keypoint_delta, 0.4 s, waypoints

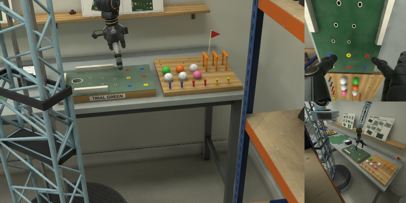R -181 728 1687, 10 99 2, -12 -1 99, 103, tips 0 -66 176, 30 125 157, 0 60 178, -30 125 157. Base. Camera 832, -2 50 87, 100 3 0

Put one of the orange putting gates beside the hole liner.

R604490521493500505495501489t500501500i500500499m500498500r500500499 B500500500
